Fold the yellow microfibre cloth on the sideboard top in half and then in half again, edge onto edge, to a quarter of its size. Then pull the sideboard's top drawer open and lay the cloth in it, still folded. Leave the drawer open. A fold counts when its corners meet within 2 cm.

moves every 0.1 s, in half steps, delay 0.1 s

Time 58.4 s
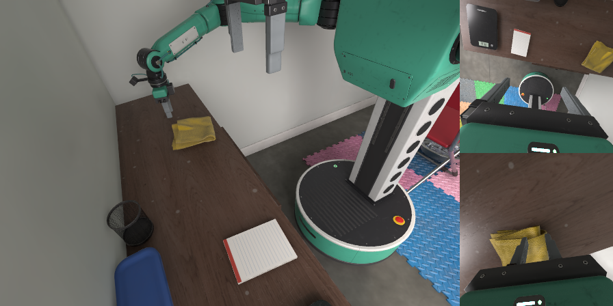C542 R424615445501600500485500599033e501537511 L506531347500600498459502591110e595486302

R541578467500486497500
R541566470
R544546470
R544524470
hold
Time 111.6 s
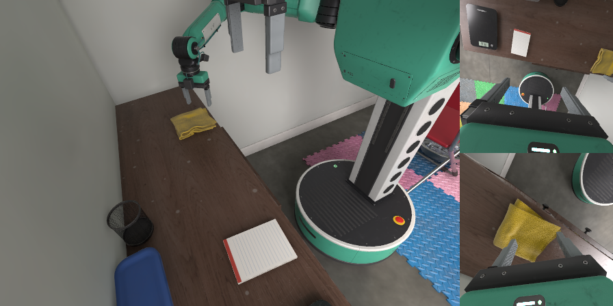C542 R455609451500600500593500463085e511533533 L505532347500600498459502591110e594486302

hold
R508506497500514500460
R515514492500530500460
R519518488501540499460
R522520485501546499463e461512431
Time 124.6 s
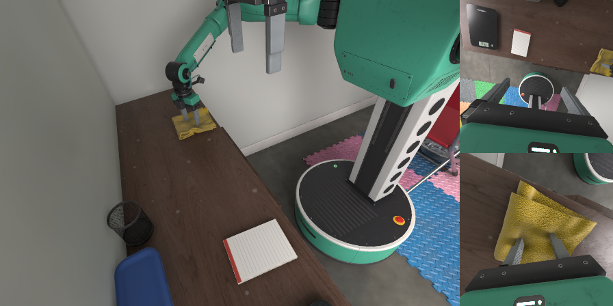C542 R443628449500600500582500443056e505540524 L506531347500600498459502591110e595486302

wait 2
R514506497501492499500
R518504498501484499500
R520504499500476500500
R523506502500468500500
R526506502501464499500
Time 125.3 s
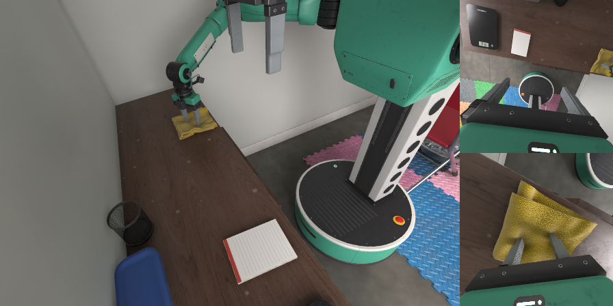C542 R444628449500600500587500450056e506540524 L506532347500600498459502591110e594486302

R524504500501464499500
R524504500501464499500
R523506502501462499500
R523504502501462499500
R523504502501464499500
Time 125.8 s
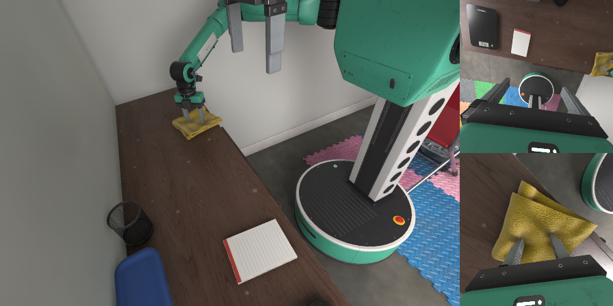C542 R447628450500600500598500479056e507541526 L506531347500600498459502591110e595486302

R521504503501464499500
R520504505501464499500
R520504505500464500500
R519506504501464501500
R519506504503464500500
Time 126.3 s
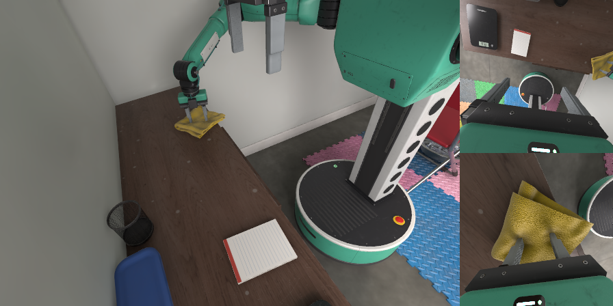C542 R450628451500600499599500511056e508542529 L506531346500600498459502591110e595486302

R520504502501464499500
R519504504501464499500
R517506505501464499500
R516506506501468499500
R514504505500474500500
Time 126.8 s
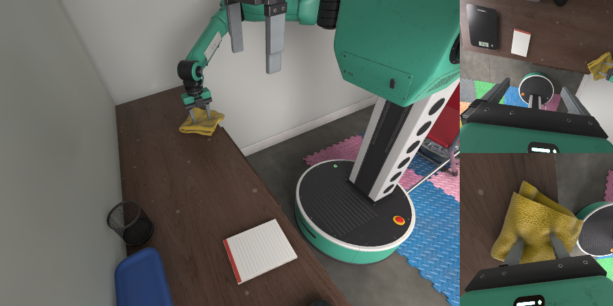C542 R454628451500600500591500541056e509542530 L506531347500600498459502591110e594486302

R512504505500484500500
hold
R504506504503498500500
hold
hold
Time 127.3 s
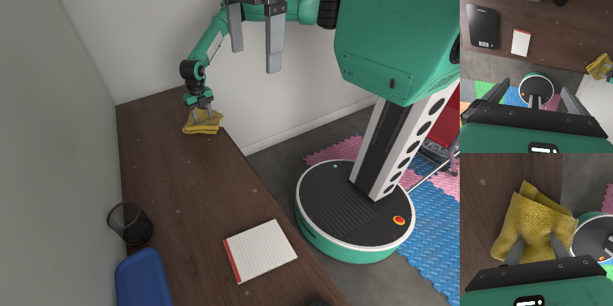C542 R455628451500600499585501553056e510542531 L506531347500600498459502591110e594486302

R504484504501500499500
R506462505500500500500
R514448508496500507500
R522446512491500516500
R528450517487500523500
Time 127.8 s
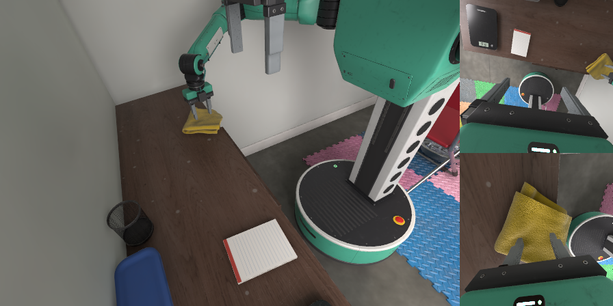C542 R456622452498600498585503553056e512540535 L505532347500600498460502591110e594486302

R528458520485500525500
R523468516488500519500
R517478511491500513500
R510488504
R507496501499500501500
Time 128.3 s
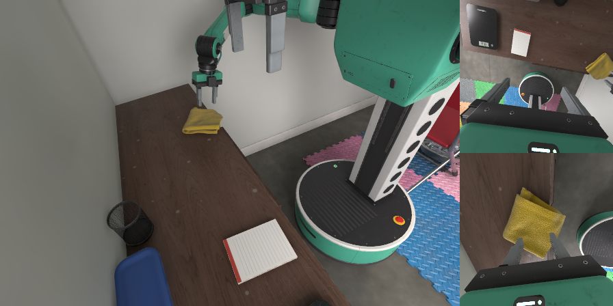C542 R462612455479597487583524551056e523540548 L506531347500600498459502591110e595486302

R504500501
hold
hold
hold
hold
R504502504
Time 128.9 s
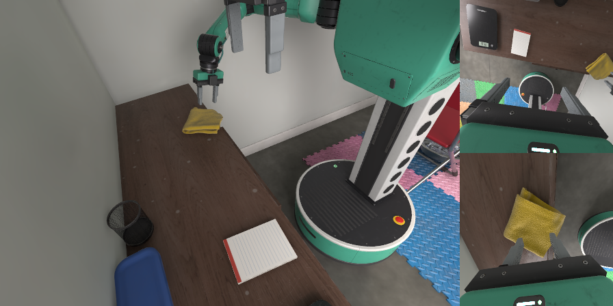C542 R462611456478597487582525551056e524540549 L505531347500600498460502591110e594486302

hold
hold
hold
hold
Re457520452
R503500500e460538455 Le441532522
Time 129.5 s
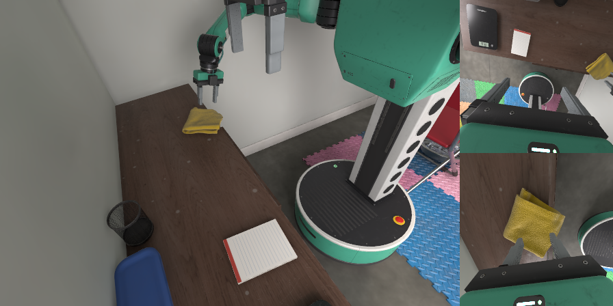C542 R462611456478597487582525551056e524540549 L506531347500600498459502591110e594486302

R504500501e462548456 Le443530521
Re463546458
Re461548453
R503500500e464554456
Re464558453
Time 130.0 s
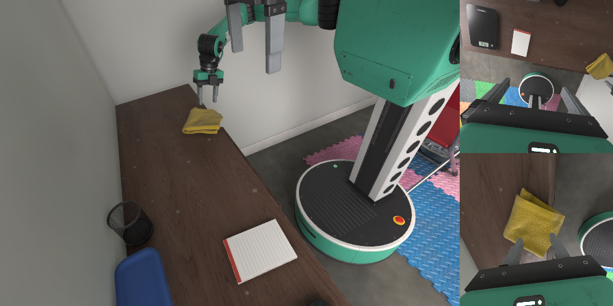C542 R462611456479597487582525551056e524549550 L506531347500600498459502591110e594486302

Re464560450
Re467560453
R501500501e467562450
Re468566449
Re468570443
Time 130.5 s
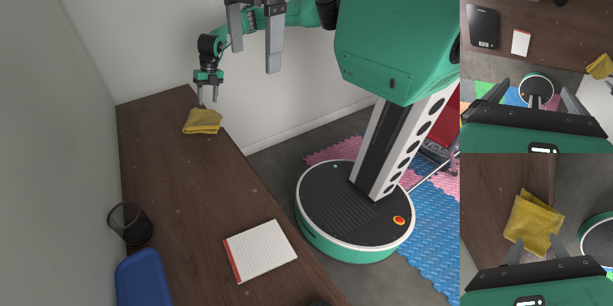C542 R463611456479597487582525551056e525559550 L506532347500600498459502591110e594486302

Re471574443
R501500501500500503500e472578439
Re475580439
Re475582433
R500500503e477588427
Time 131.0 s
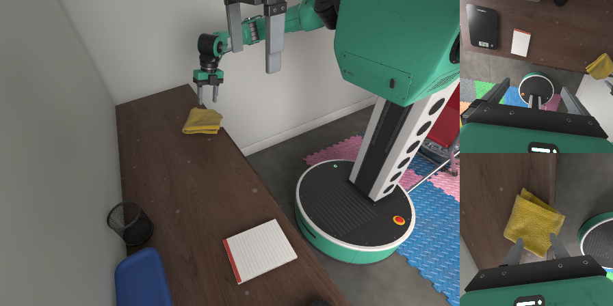C542 R463611456479597487582525552056e527572547 L506531347500600498459502591110e594486302

Re479590423
Re481590417
R501500501e482590413
Re482586407
Re484582403
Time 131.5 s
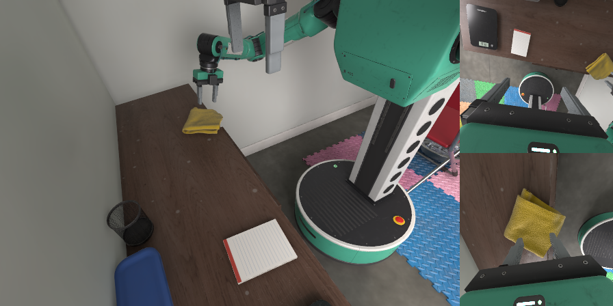C542 R462611456479597486582525552056e529590540 L506531347500600498459502591110e594486302

R501500501500502500500e486576400
Re486568397
R503500500500502503540e487562396
R506502503497502506540e493540428
R512504505493500513539e502518474
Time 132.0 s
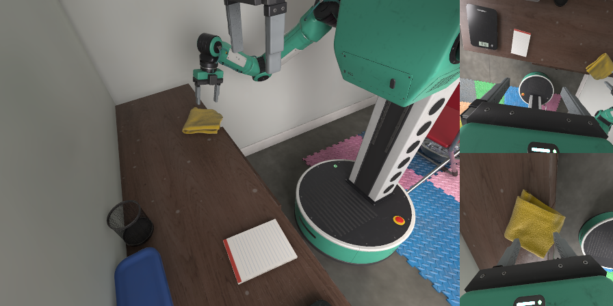C542 R462611456479597486582525551071e533609524 L506531347500600498460502591110e594486302

R515508511487500523500
R519514515481500529500
R522514518480500530500
R523514519480500530500e557534509
R523516516479500532500
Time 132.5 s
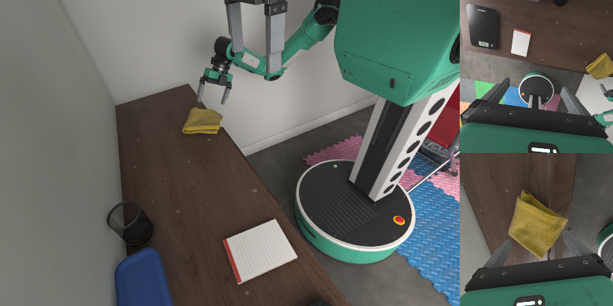C542 R467614459457587474573550546110e548615533 L506531347500600498459502591110e594486302

R523518516479500532500
R523522516479502532500
R523534516479500532500
R525544515479500532500e582540470
R525548515479500532500e578538463
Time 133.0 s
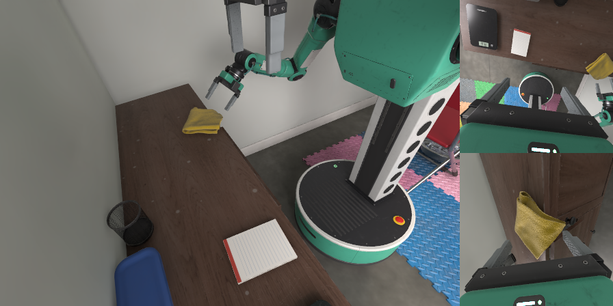C542 R471619463437567461557574535110e578623540 L506531347500600498460502591110e594486302

R525548512479500532500e567530466
R523548513480500533500
R522544515481502529500
R519534512485502522500
R513520507489500515500
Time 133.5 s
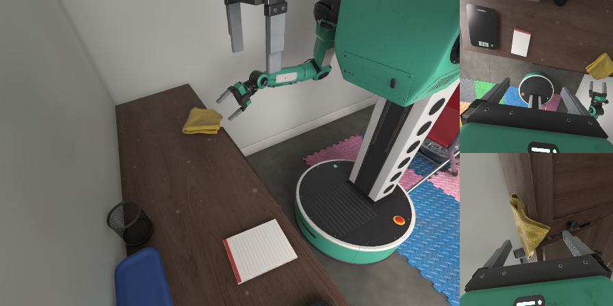C542 R477632466421536451531593519110e608625537 L506531347500600498459502591110e594486302

hold
hold
R500502500
R486504492
R470504483
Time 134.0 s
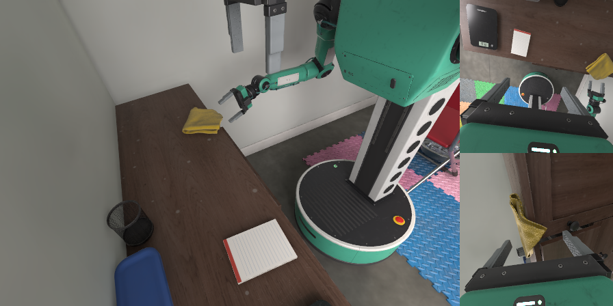C542 R477634466419531450527595516110e611624538 L506531347500600498460502591110e594486302

R455504472
R446504464
R451502468
R462498476
R481488488
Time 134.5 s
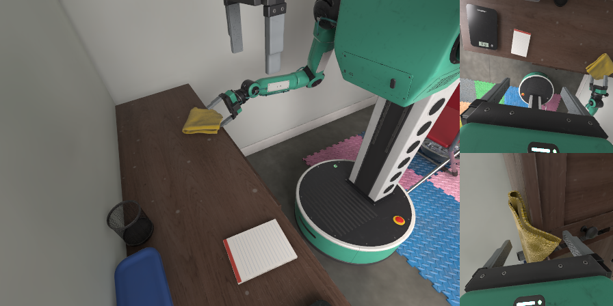C542 R464634458419531450527595516110e598631530 L505532346500600498460502591110e594486302

R497476497
R510472507
R515474511
R517474511
R517472511
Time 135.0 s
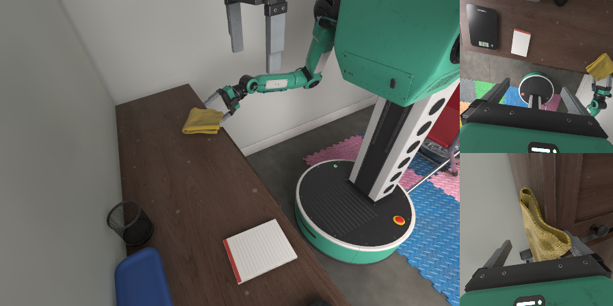C542 R464627458419532450527595517110e595631529 L506531347500600498459502591110e594486302

R514472508
R510472507
R504472504
R501474501
R493484496
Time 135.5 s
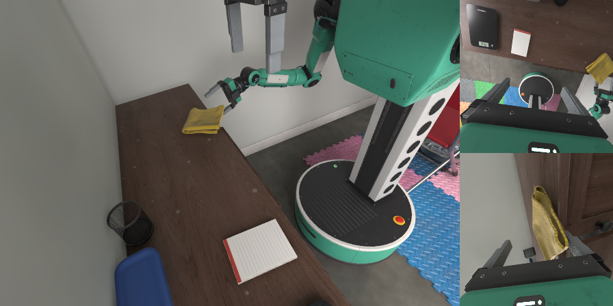C542 R466619459419531450527595516110e595630531 L506531347500600498459502591110e594486302

R486496492
R490502493
R499502499
hold
hold
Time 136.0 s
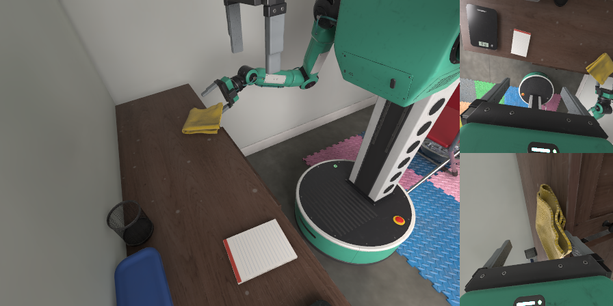C542 R463617457419532450527595516110e591631529 L505532347500600498460502591110e594486302

hold
hold
R503506503
hold
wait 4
R506516505500500500460
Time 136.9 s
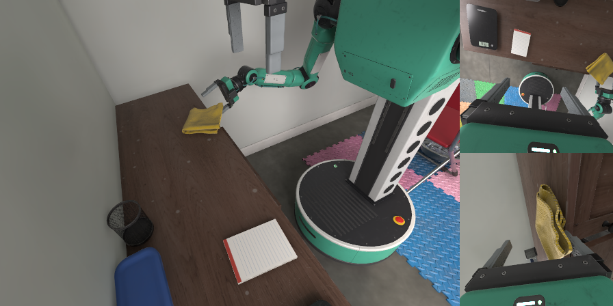C542 R463618457419531450527595516110e591631530 L506531347500600498459502591110e594486302

R510530507500500500460
R513538509500500500460
R513536509500500500460
R512532508500502500460
R510528507500502500460
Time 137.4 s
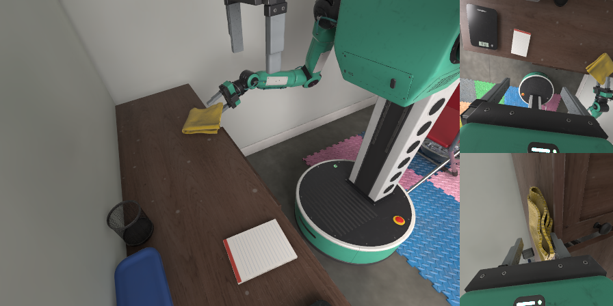C542 R465624459419532450527595517047e595630531 L506531347500600498459502591110e594486302

R507520504499500501472
R506514503
R506508503500500500500
hold
hold
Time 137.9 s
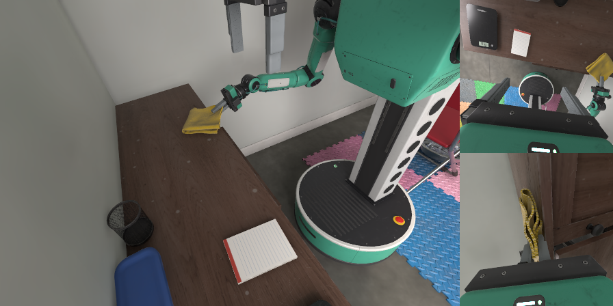C542 R466628459419531450527595517009e598630531 L506531347500600498459502591110e594486302

hold
R500488500504500493500
R497474497509500484500
R493460496515500475500
R491450495519500471500
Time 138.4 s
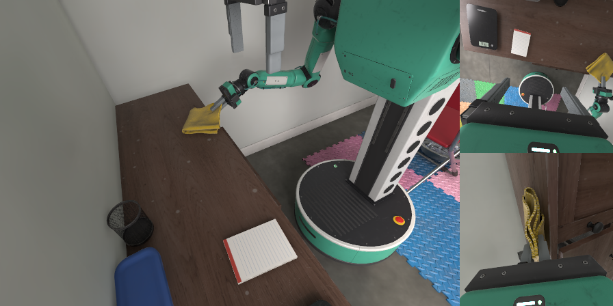C542 R465624459422540452534592521009e594630531 L506531347500600498459502591110e594486302

R487448493520500470500e337486469
R484452491520500470500
R480454487520500467500
R477454487520500467500
R477456487520500467500
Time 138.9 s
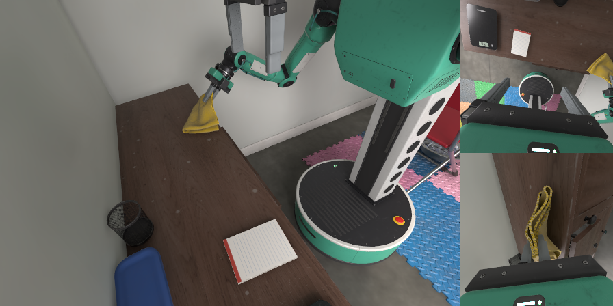C542 R460612456435565460555576534009e564625530 L506531347500600498459502591110e594486302

R475456485520500467500
R472458483520500467500e352424434
R471460478521500468500e360408442
R467462477521500468500e369398441
R464464477519500468500e381398431
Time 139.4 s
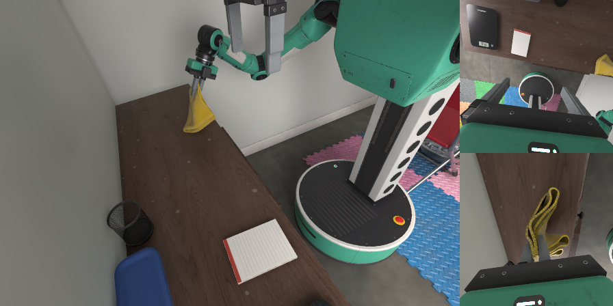C542 R452599450460588476575547547009e531607524 L505531347500600498459502591110e594486302

R462462476519500468500e395402419
R461460475517500470500e403400408
R456460468516500471500e411400396
R452460458515498475500e421398386
R450460448512496481500e429392377
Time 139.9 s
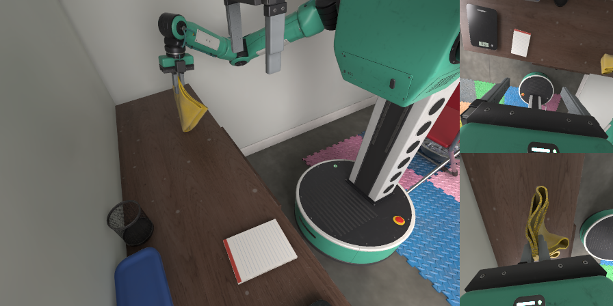C542 R441591444484598490584518552009e509581515 L505531347500600498459502591110e594486302

R454460441509492487500e441392372
R468464443507490493500e454404376
R485468448504490498500e466424384
R503474459
R518480465500486506500
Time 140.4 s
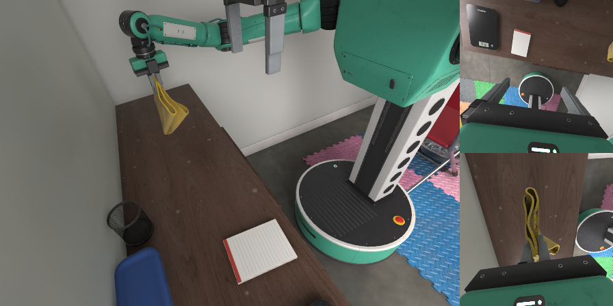C542 R426584435500600500586499552009e498558500 L505531346500600498459502591110e595486302

hold
hold
R531480461
hold
R531480461
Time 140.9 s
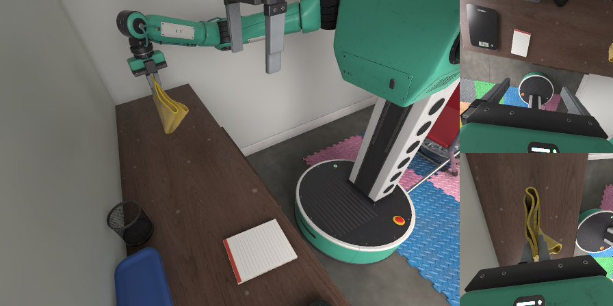C542 R425584436501600501586499552009e498557499 L505531346500600498459502591110e595486302

hold
R531480463
hold
hold
hold
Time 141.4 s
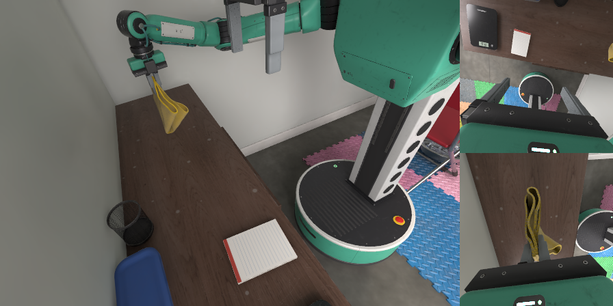C542 R425584435501600501585499552009e498557499 L505531346500600498459502591110e595486302

hold
R531480463
hold
hold
hold
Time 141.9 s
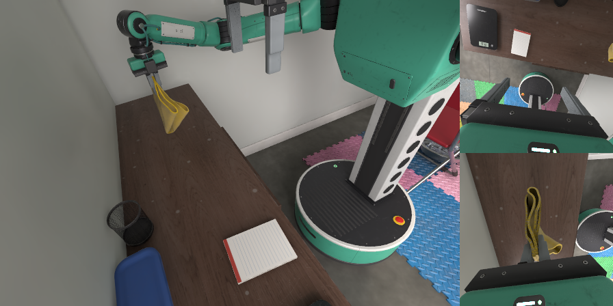C542 R425584435501600501585499552009e498557499 L505531346500600498459502591110e595486302

hold
hold
hold
hold
hold
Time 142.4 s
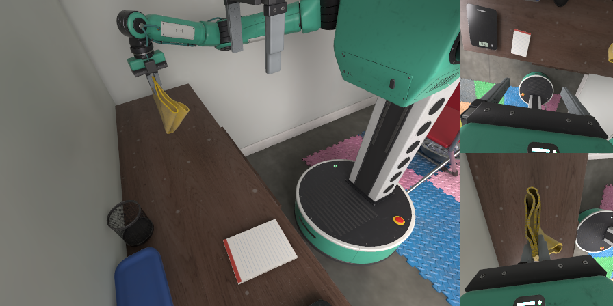C542 R425584435501600501585499552009e498557499 L505531346500600498459502591110e595486302

hold
hold
hold
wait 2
R528492458503482500500
R529506454507482493500
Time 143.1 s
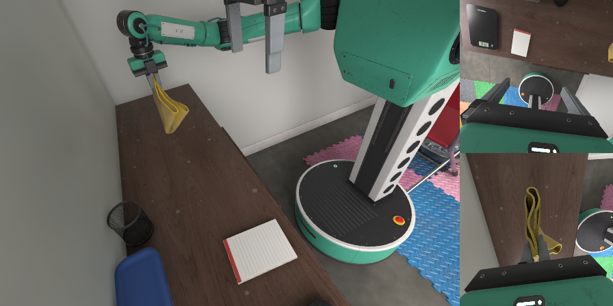C542 R425584435501600501585499552009e498557499 L505531346500600498459502591110e595486302

R542520460510482490500
R558528472510482490500e493490420
R570530483507482493500e494488448
R573526489504482496500e494486462
R573528489503482497500e496490466
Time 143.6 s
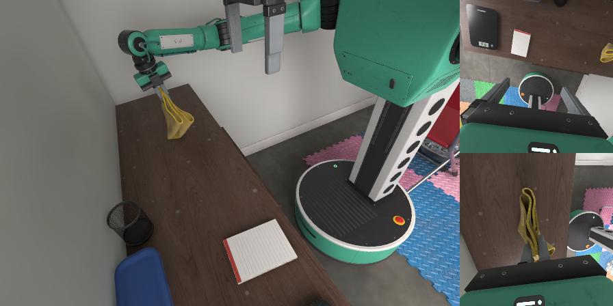C542 R430596439516598510584481550009e498557498 L505531346500600498459501591110e595486302

R570532489500484497500e496492469
R566538490499486499500
R563540493
R556534492499486499500
R546520488
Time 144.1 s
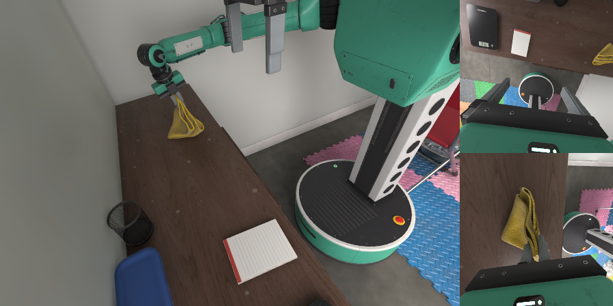C542 R440607444518598511583479551009e501557510 L505531346500600498459502591110e595486302

R536508482
R529500478500490500500
hold
hold
hold
hold
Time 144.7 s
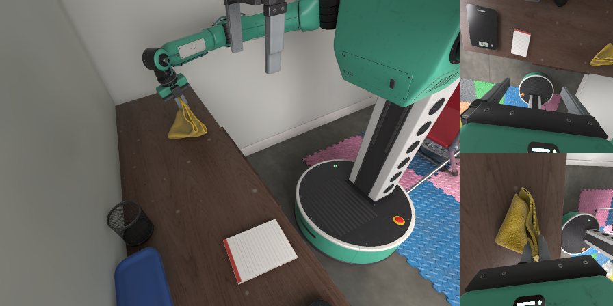C542 R442610445519598511583478551009e502559512 L505531347500600498459502591110e594486302

R526492478
R526490475
R526490475
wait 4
R526496481
R533506485
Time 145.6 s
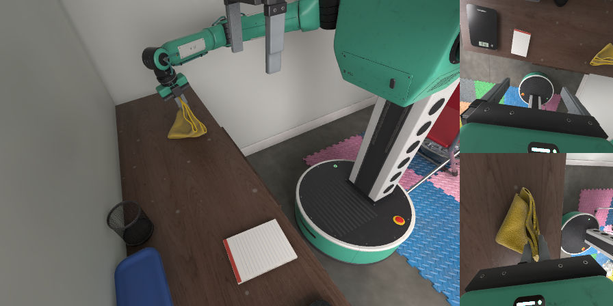C542 R442609445519598511583478551009e502558512 L505531346500600498459502591110e595486302

R541520491497490503500
R545534501497492503500
R550542508497492503500
R550546508495494506500
R544546508492496509500
